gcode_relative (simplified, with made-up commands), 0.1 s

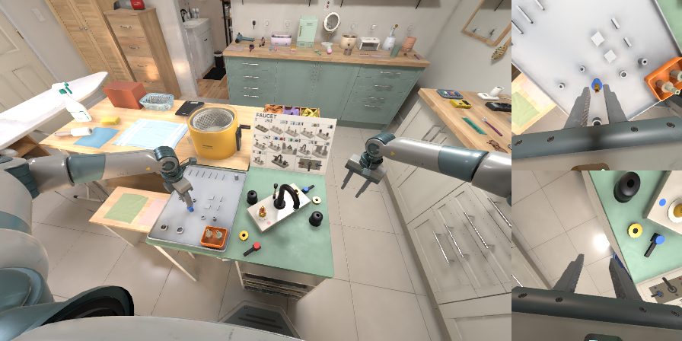R 672 -314 119, 0 0 -100, 55 84 0, 54. L 511 388 86, 0 0 -100, -50 -86 0, 28. Base. Head 10 48. Camera 134 14 778, 66 12 -75, 17 -98 0

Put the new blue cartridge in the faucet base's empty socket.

T2 G91 G1 X0.5 Y-0.1 Z-1.0 A0.0 B-0.1 C0.2 S28.1
